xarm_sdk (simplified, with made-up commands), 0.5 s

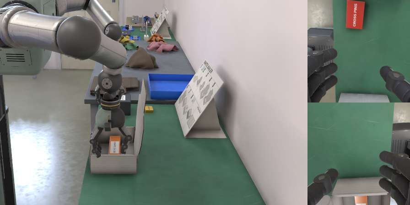R 357 -250 168, 1 0 -100, -100 -1 -1, 61, tips 0 -40 144, 23 38 146, 0 39 147, -23 38 146. L 332 318 133, 0 -1 -100, 100 -2 0, 63, tips 0 41 145, 23 -40 146, 0 -40 146, -23 -40 146. Base. Camera 392 -1400 758, 8 93 -35, 100 -7 4
right.set_servo_cartesian([356.7, -249.9, 168.0, -179.4, -0.2, -89.7])
right.set_gripper_position(410)
right.move_thumb(0.0, -39.9, 144.5)
right.move_index(23.0, 38.4, 146.3)
right.move_middle(0.0, 38.6, 146.8)
right.move_ring(-23.0, 38.1, 146.3)
left.set_servo_cartesian([332.4, 318.2, 132.5, 179.9, 0.3, 89.1])
left.set_gripper_position(424)
left.move_thumb(0.0, 41.0, 144.6)
left.move_index(23.0, -39.5, 146.3)
left.move_middle(0.0, -39.5, 146.4)
left.move_ring(-23.0, -39.7, 146.4)
base.move(0.0, 0.0, 0.0)

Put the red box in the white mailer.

right.set_servo_cartesian([356.6, -249.5, 168.1, -179.4, -0.3, -89.7])
right.move_thumb(0.0, -41.0, 144.4)
right.move_index(23.0, 38.1, 146.3)
right.move_middle(0.0, 38.2, 146.8)
right.move_ring(-23.0, 38.8, 146.3)
left.set_servo_cartesian([321.1, 424.3, 132.1, 180.0, 0.3, 88.6])
left.set_gripper_position(433)
left.move_thumb(0.0, 42.2, 144.6)
left.move_index(23.0, -40.1, 146.4)
left.move_middle(0.0, -40.2, 146.3)
left.move_ring(-23.0, -40.0, 146.4)
base.move(-0.1, 0.1, 0.0)
